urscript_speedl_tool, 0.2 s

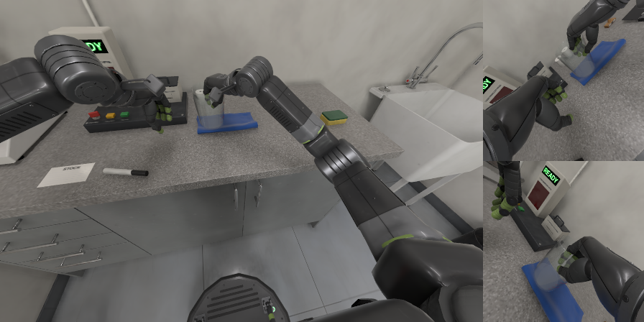R -96 286 529, -26 91 32, -65 -41 64, 0, tips 16 42 123, 20 58 125, 2 51 126, -12 52 120, -28 65 109. L -220 275 394, 1 99 14, -8 14 -99, 37, tips 15 -20 124, 21 -73 125, 4 -73 125, -12 -74 122, -28 -75 109. Camera 414, 1 74 67, 100 -2 0

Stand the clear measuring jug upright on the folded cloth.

speedl(in_tool([0.000, 0.000, 0.000, 0.00, 0.00, 0.00]), a=5) # right
rq_move(255) # right
set_thumb([0.005, -0.071, 0.025]) # right
set_index([0.000, 0.041, 0.011]) # right
set_middle([-0.008, 0.036, 0.016]) # right
set_ring([-0.001, 0.011, 0.001]) # right
set_little([-0.001, 0.005, 0.000]) # right
speedl(in_tool([0.000, 0.000, 0.000, 0.00, 0.00, 0.00]), a=5) # left
rq_move(156) # left
set_thumb([0.000, 0.000, 0.000]) # left
set_index([0.000, 0.000, 0.000]) # left
set_middle([0.000, 0.000, 0.000]) # left
set_ring([0.000, 0.000, 0.000]) # left
set_little([0.000, 0.000, 0.000]) # left
